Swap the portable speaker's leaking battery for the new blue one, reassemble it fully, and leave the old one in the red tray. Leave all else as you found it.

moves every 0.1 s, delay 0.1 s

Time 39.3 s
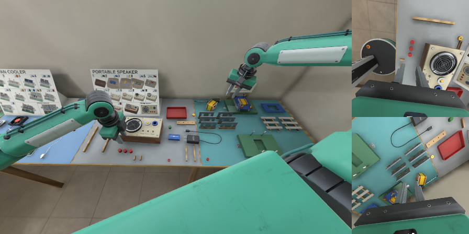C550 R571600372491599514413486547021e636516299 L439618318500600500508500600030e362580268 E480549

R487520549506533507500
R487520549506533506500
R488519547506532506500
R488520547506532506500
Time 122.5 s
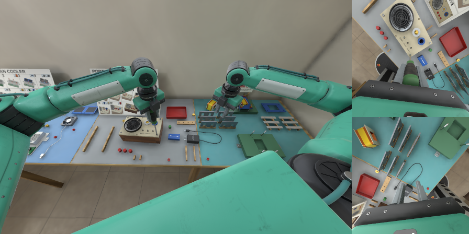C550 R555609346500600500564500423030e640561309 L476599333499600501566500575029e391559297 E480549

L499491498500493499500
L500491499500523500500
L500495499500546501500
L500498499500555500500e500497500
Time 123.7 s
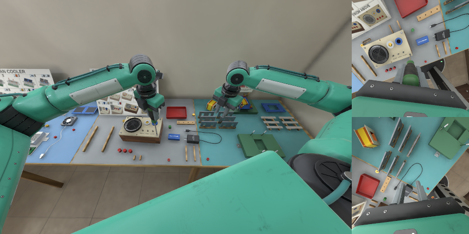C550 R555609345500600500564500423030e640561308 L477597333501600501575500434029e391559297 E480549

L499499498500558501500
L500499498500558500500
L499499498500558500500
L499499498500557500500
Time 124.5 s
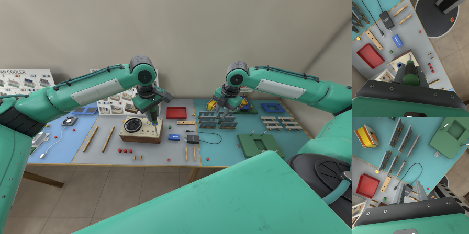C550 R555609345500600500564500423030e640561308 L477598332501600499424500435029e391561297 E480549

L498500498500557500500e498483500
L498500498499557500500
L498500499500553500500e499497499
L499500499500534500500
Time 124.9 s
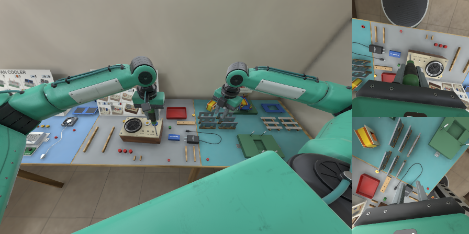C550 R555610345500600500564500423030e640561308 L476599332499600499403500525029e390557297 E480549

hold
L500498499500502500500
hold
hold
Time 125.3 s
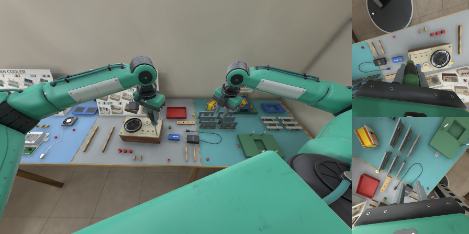C550 R555609345500600500564500423030e640561308 L476598332499600499411500545029e390556297 E480549

L499501498
L500503498
L500505498
L499506498500496500500
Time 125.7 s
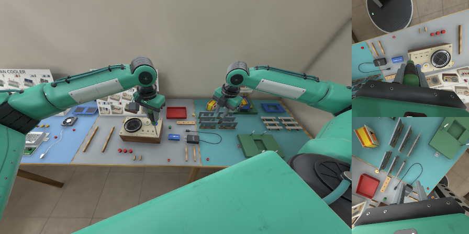C550 R555609345500600500564500423030e640561308 L476599332499600499411500545029e390556297 E480549

L499504498500476500500
L500503498500455499500
L500503498499445499500e500501500
L500503499499442499500
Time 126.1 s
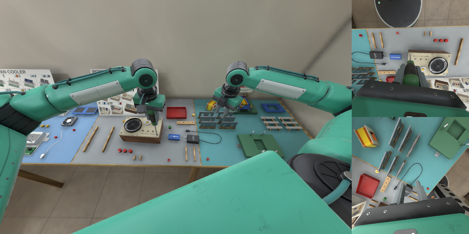C550 R555609346500600500564500423030e640561308 L476600332500600500401500512029e390557297 E480549

L501503499499442499500
L501503498500441500500
L501503498500441500500e499500500
L500503499500442499500
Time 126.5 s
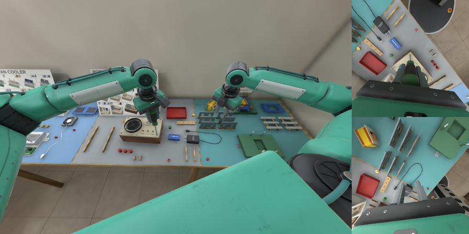C550 R555610346500600500564500423030e640561308 L477600332501600500426500433029e390557297 E480549

L500503499499441499500
L500503499499441499500e501500500
L500503499500442499500
L500503499500442499500
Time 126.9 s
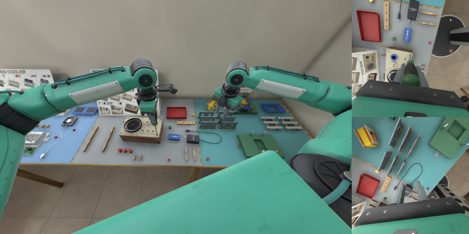C550 R555609346500600500564500423030e640561308 L477600333501600501503501400029e390556297 E480549

L499503499500442499500
L499503499500441499500e500500500
L499503499500441499500
L499503499500442499500
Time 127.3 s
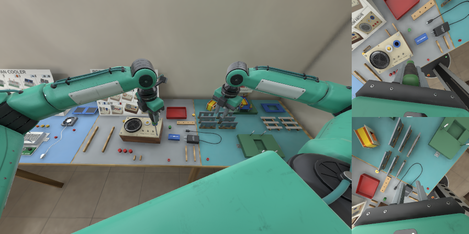C550 R555609346500600500564500423030e640561308 L477600333500600502578501438029e390555297 E480549

L499503499500441499500e500498500
L499503499500442499500
L499503498500442499500
L499503498500441499500
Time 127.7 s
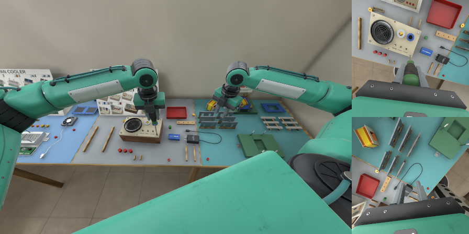C550 R555609346500600500564500423030e640561309 L476600333499600502598501519029e390553297 E480549

L498503498500442499500e500500500
L499502498500446499500
L499496498500467499500
L500491498500493500500
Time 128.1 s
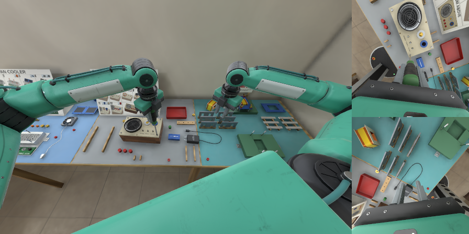C550 R555609346500600500564500423030e640561308 L476600333498600501551500586029e390553297 E480549

L500491498500523500500
L500495499500546500500
L500498499500556500500
L500499499499557500500e500500500
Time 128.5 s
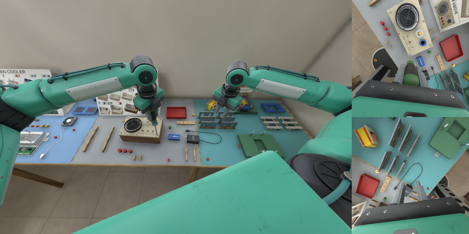C550 R555609345500600500564500423030e640561308 L476597333499600501571500570029e390552297 E480549

L500499499499557500500
L500499499500557500500
L500499499500558500500
L500499498500557501500
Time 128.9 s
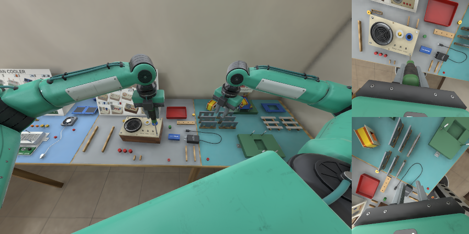C550 R555609345500600500564500423030e640561308 L476597333500600501600500492029e390553297 E480549

L501499498500557501500
L501499498500557500500e502501501
L500499498500557500500
L499499497500558500500
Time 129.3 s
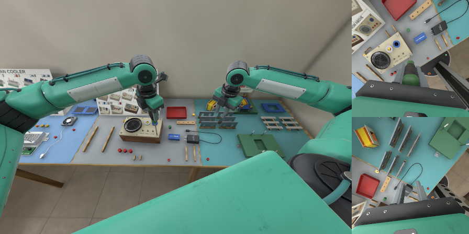C550 R555609345500600500564500423030e640561308 L477597333501600501551500414029e390555297 E480549

L499499497500558500500
L499499498500557500500
L499499498500557500500e500500500
L499499498500558501500
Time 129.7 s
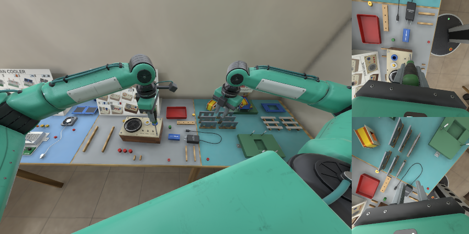C550 R555609345500600500564500423030e640560308 L477597332502600500468500405029e390556297 E480549

L499499498500558501500
L499500498500558500500
L498500498500558500500
L498500498500557500500
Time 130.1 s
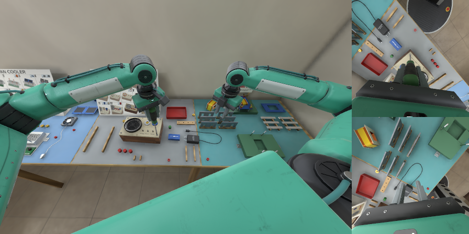C550 R555609345500600500564500423030e640561308 L476598332501600499407500463029e390557297 E480549

L499500499500557500500e502501501
L499500499500554500500
L499499499500535500500
hold
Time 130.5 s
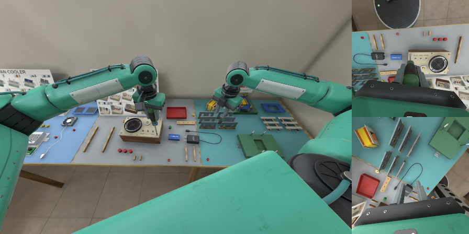C550 R555610345500600500564500423030e640561308 L476598332500600499409500541029e391558297 E480549

hold
L499499498500500500500
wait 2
L499500499
L498502499
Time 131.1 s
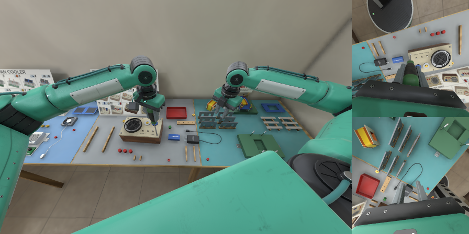C550 R555610345500600500564500423030e640561308 L476598332500600499411500545029e391558297 E480549

L498505499
L499507498500496500500
L500505498500476500500
L500503498500455500500e502499501
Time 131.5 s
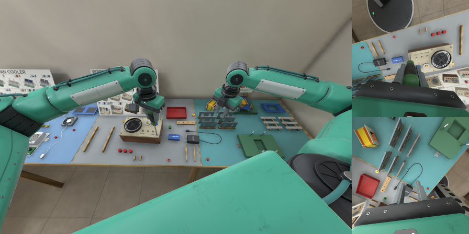C550 R555610345500600500564500423030e640561308 L476600332500600499410501543029e390559297 E480549

L500503498499444500500
L500503499499442500500
L501503499499442500500
L501503498500441500500e502500501
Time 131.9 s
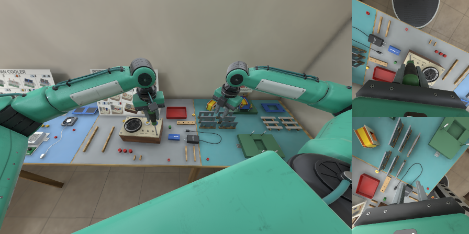C550 R555609346500600500564500423030e640561308 L476600332501600499405501470029e390559297 E480549

L500503498500442500500
L500503499500442499500
L500503499500442499500e500500500
L500503499500442500500
